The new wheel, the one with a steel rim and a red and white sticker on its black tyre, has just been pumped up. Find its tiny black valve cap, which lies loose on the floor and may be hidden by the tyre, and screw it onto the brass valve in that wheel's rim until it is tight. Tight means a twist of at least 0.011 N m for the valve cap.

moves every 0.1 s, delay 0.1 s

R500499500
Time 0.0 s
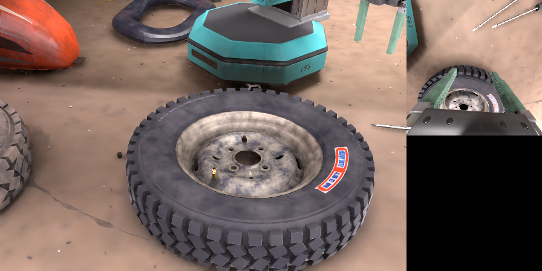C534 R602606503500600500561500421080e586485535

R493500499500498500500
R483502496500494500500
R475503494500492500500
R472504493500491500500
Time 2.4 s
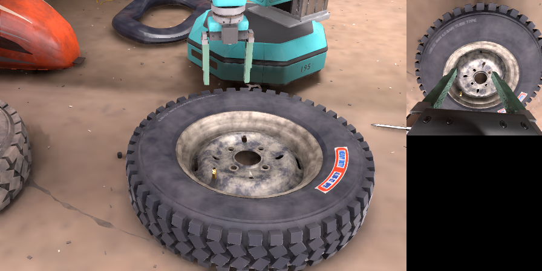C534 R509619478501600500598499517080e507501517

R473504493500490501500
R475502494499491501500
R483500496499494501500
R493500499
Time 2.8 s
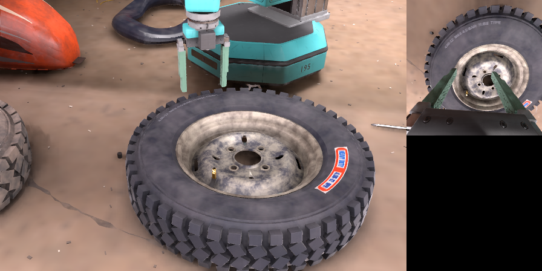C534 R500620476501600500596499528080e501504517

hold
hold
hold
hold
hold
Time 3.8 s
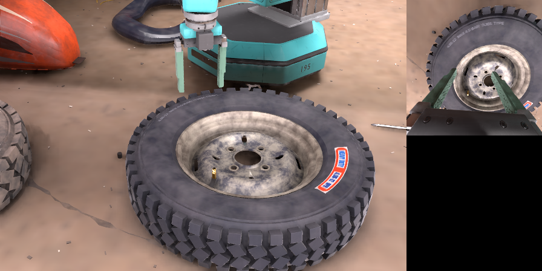C534 R499620476500600500596500529080e502504517

R473503503500492500460
R464503504500490500500
R460503505499489501463
R459505506499487501500
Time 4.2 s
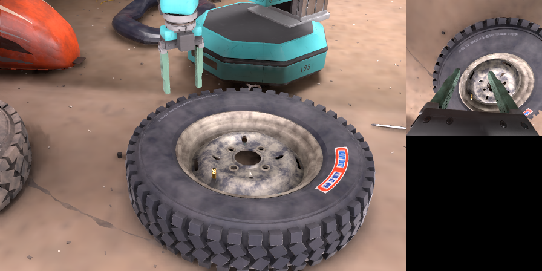C534 R485622477501600500591499541055e493507519

R460507506500486501500
R461509505500486501500
R462509505500485501500
R465512506500485501500
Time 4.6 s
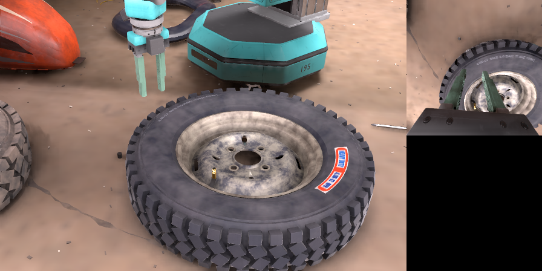C534 R468626479501600501580499560036e484513519

R467514506499485501500
R471516505499484501500
R474518504500484501500
R477519503500485501500
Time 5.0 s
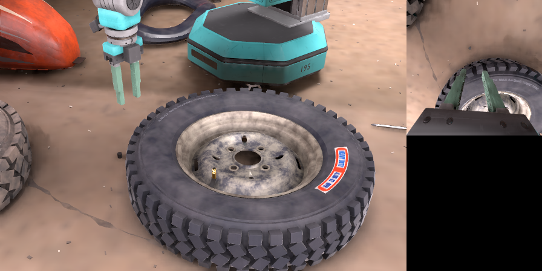C534 R455634482501600501563499577036e478521518

R480518502499485501500
R484520503499485501500
R488523504499486501500
R491521503499487500500
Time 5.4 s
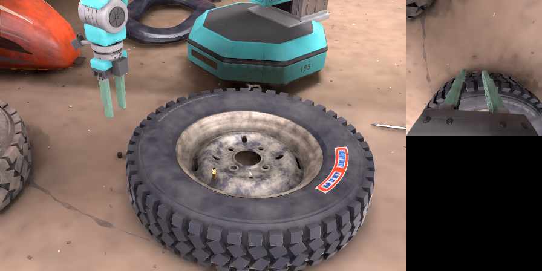C534 R447643482500600500545500589036e473529516

R495520502500488500500
R497519503500490500500
R499516502499491500500
R499509501
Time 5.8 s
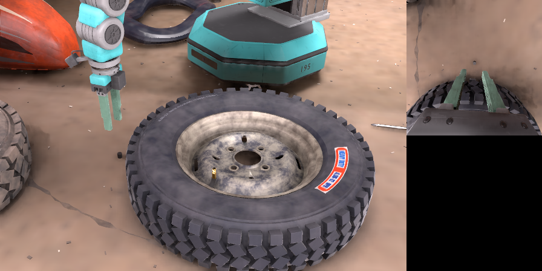C534 R445652483501600501530499595036e471536515

R500502500499498501500
R500499500
R501499500500500500500
R501500500500500500488
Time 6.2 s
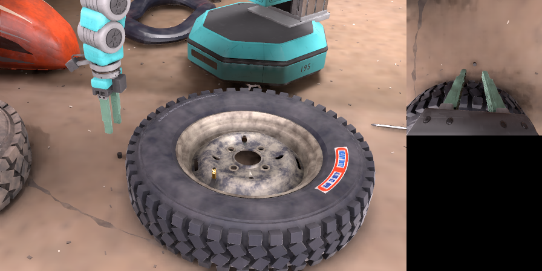C534 R446653483500600500528500596036e471536515

R500506500
R501512501e504515496
R502518502
R502520501
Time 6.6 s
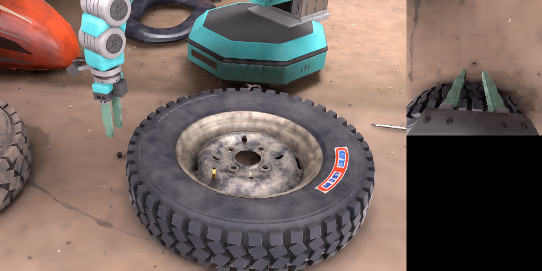C534 R446658484501600500528500596030e472541514

R501521500
R501521499
R501519500
R502516501
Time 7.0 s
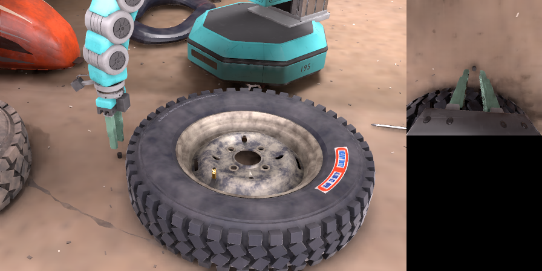C534 R447668484500600500528499596024e473550512

R502508500
hold
hold
hold
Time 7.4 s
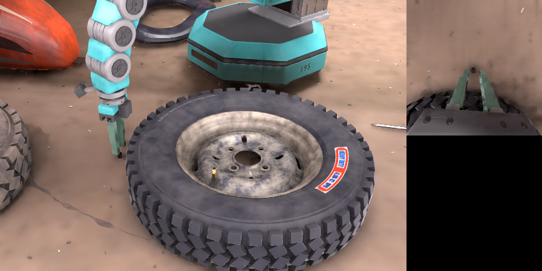C534 R447670484500600500528500596024e473552512

hold
hold
R499499500
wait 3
R499502499
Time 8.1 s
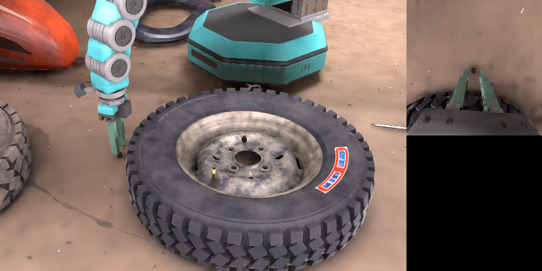C534 R447670484500600500528500596024e473552512

R499505499
R500508500
R500509500
R500508500
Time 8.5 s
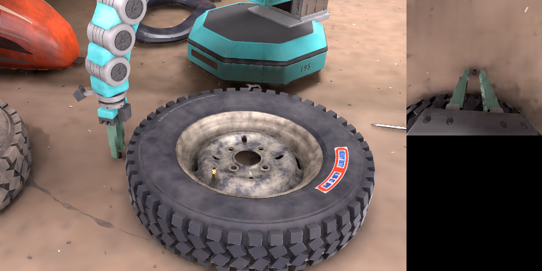C534 R447673483500600500528500596024e473555511

R500506500
R501504501
R501501501
R500499500
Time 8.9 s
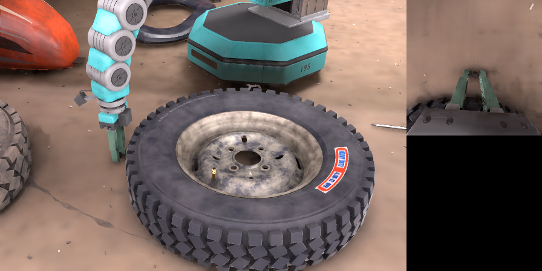C534 R447675483500600500528500596024e473557511

hold
R500499500500500500497
R500498501500500500496
hold
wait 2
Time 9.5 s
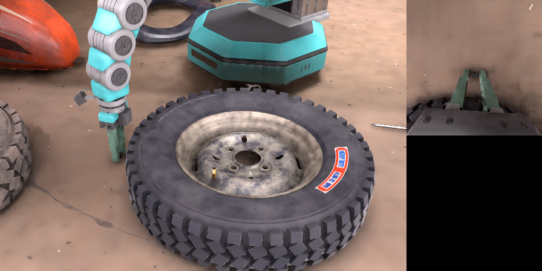C534 R447675483500600500528500596020e473557511

R501499500500500500497
hold
R500499500500500500497
hold
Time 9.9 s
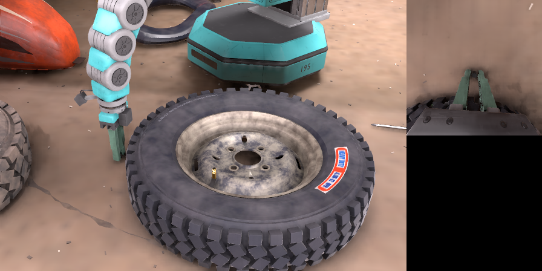C534 R447675483500600500528500596014e473557511

R500499500500500500497
hold
R500499500500500500497
hold
hold
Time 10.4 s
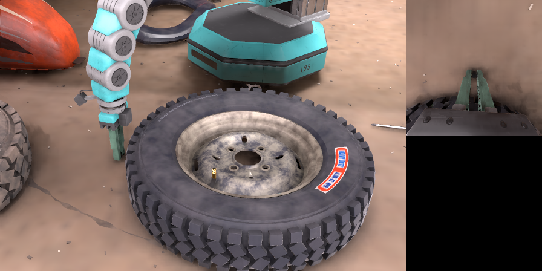C534 R447675483500600501528499596011e473557511

R501487500499498500500
R501475500499496500500
R500468499500494500500
R499466498500493500500e503475503
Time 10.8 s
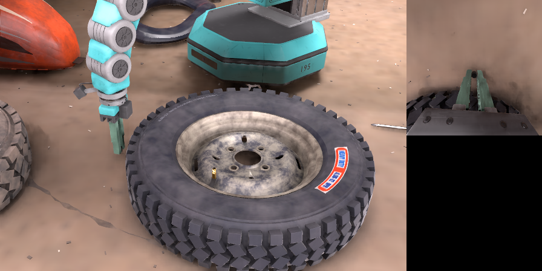C534 R447667483500600500523500597011e472548512

R500465499500492500500e502473505
R501465499501492500500
R502464499501492499500
R504466499501492499500
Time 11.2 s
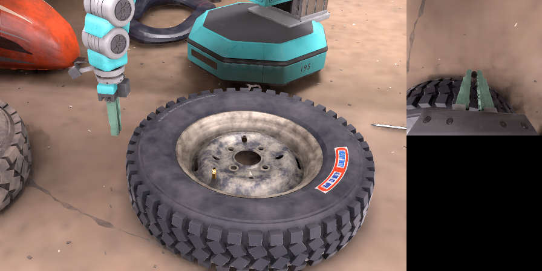C534 R448651483500600500510500600011e472535515

R504467497500491500500
R505469496500491500500
R507472495501491499500
R509474492500490499500
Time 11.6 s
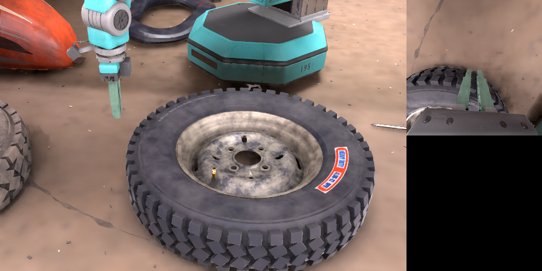C534 R450639481500600500497500600011e473524516

R511478490500490500500
R513481489500490500500
R516483486500490499500
R520485484500491499500
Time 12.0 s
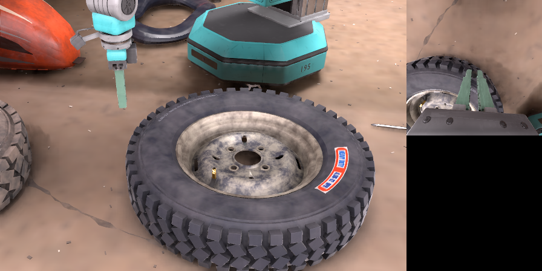C534 R456631476500600500482500598011e478517514

R523489481500491500500
R525493479500491500500
R527497476500491500500
R529499474500491500500
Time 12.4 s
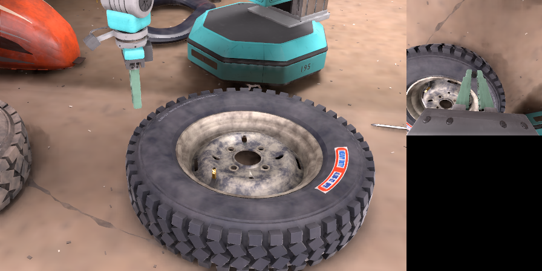C534 R467628467500600500469500595011e487516508

R530500473499492500500
R532502472499492499500
R534504471500493499500
R533505471500493500500
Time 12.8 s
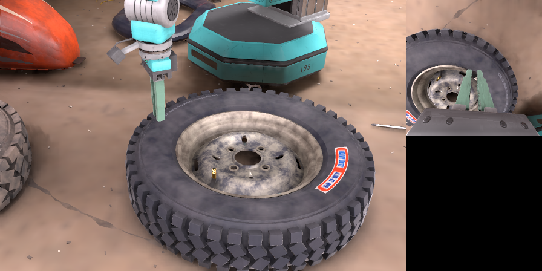C534 R481629455501600501458499591011e498521499

R532504470499493501500
R530506475499495500500e527520484
R518503484e517514491
R506500495499499500500
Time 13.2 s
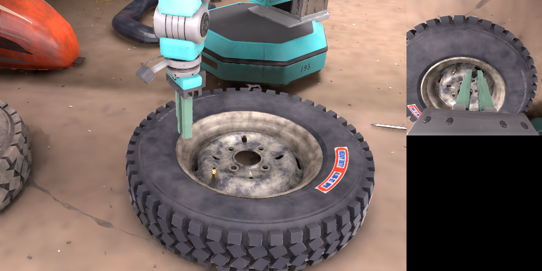C534 R493632445500600501451500587011e508527493

R500498500
R500498500
R501499499
R508500495499496500500
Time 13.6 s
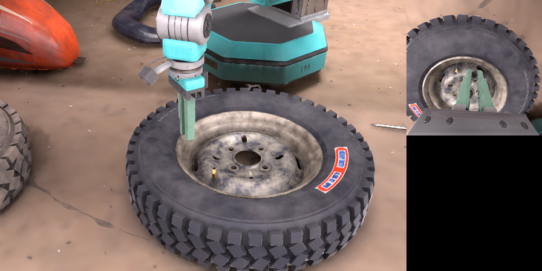C534 R493632445500600500451500587011e508527493

R516501491500491500500
R519504489500488500500
R518506489500486500500
R518507490499485500500
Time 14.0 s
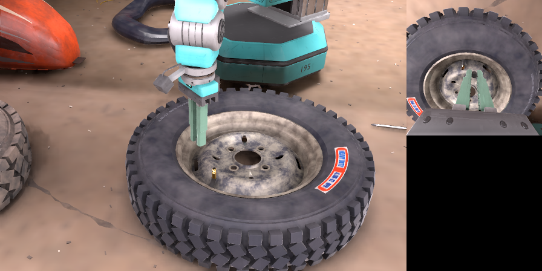C534 R501634440500600500436500577011e513531490

R517507492499485500500
R513507494500485500500
R509508496500486500500
R505508497499487500500
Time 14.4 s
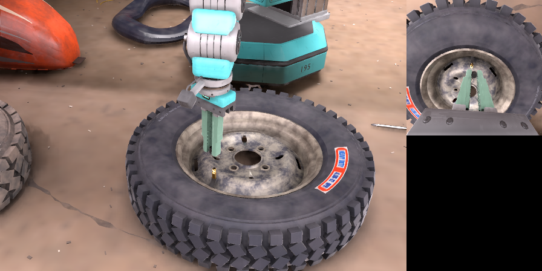C534 R507637437500600501421500561011e516535488

R502506497499489500500
R501503499
hold
hold
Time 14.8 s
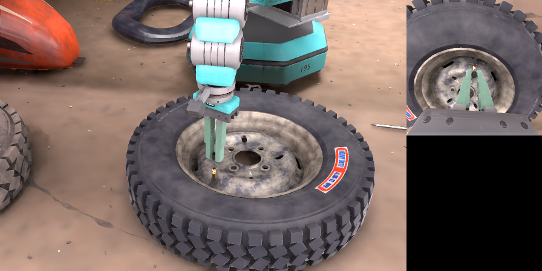C534 R507640437500600500415500553011e516537488

hold
R500501499500499500500
R500503499
R500504499
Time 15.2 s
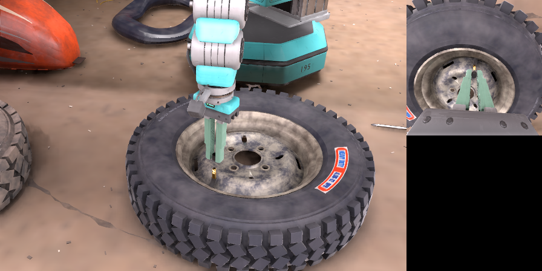C534 R507641436500600500415500553011e516538488

R500504499
R499505500
R499505500
R500505500
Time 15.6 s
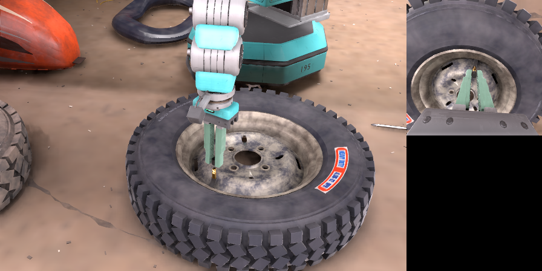C534 R507643436500600500415500553011e516541487

R500505500
hold
R500500501
hold
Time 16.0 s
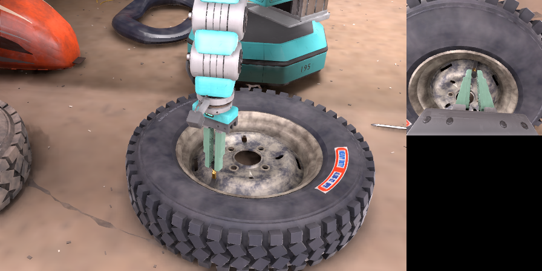C534 R507645436500600500415500553011e516542487

hold
hold
R500499501
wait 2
R500500500
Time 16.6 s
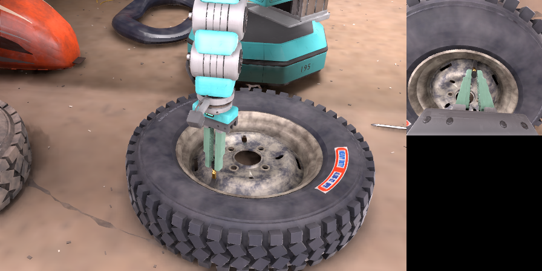C534 R507645436500600500415500553011e516542487

R501500500
hold
hold
hold
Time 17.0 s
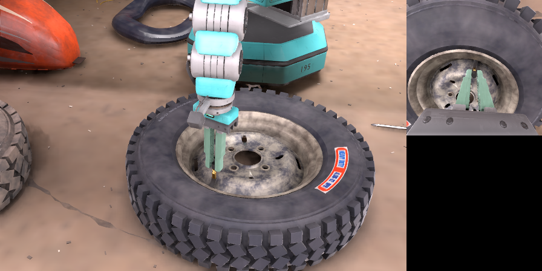C534 R507645436500600500415500553011e516542487

hold
R500500501
hold
R500500500
R500500500
R501501501
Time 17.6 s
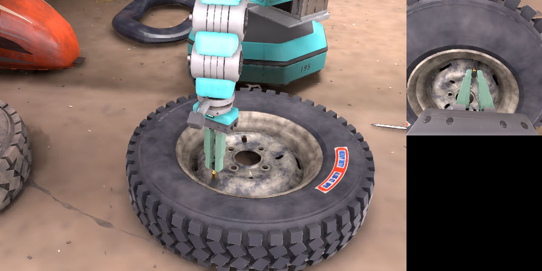C534 R507646436500600500415500553011e516543487

hold
R500500500
R500501500
R500501500
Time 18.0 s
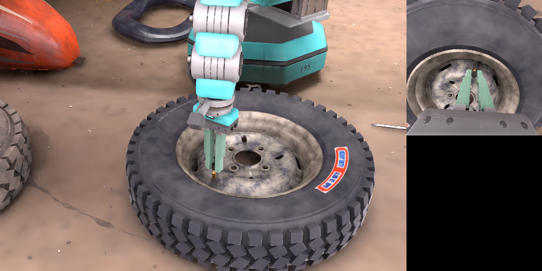C534 R507646436500600500415500553011e516543487

hold
hold
hold
R500500500
hold
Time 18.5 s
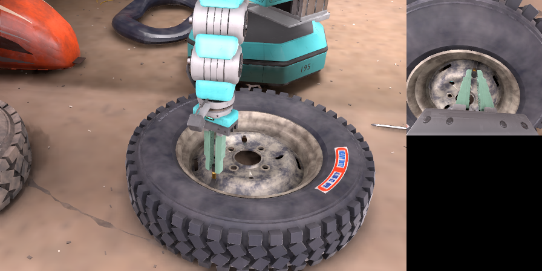C534 R507647436500600500415500553011e516544487

R500500500
hold
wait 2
R501500500
hold
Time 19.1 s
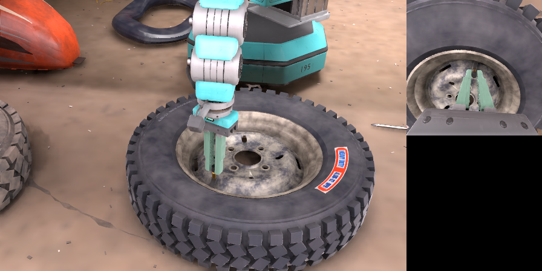C534 R507647436500600500415500553011e516544487

R500500501
hold
hold
R501500501
